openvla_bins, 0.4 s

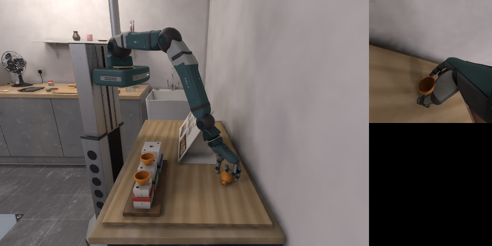R 176 213 802, -4 94 35, 80 24 -55, 43, tips 15 7 125, 15 86 125, 7 44 74. Base. Camera 528, 2 -93 -36

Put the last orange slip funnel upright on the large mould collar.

128 130 128 128 128 128 103 128 130 128 127 124 128 128 128 128 128 128 128
